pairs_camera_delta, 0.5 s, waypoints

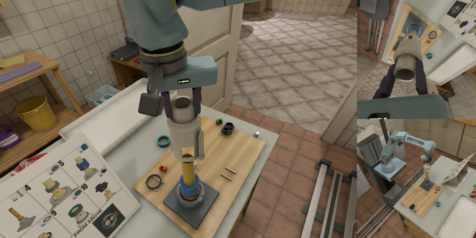R -12 -17 341, 10 73 67, -99 14 0, 40. Camera 603, -9 -73 -68

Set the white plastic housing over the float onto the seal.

position x=+11 y=+85 z=+74 rotation rx=-0.1 ry=-1.1 rz=-1.0 grip=-10
